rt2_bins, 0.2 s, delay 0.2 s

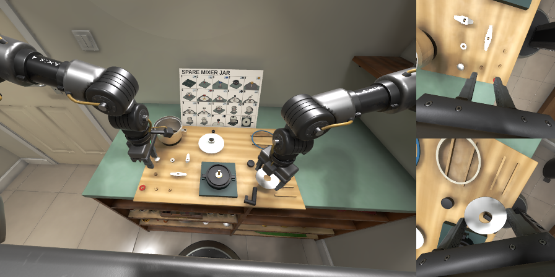R 393 -200 103, 0 0 -100, -81 -59 0, 83. L 416 223 145, 0 0 -100, -100 -1 0, 36. Base. Camera 128 4 615, 65 3 -76, 5 -100 0

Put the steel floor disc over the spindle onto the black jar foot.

0 134 167 134 128 128 128 85 128 128 128 128 128 128 172 128 128 128
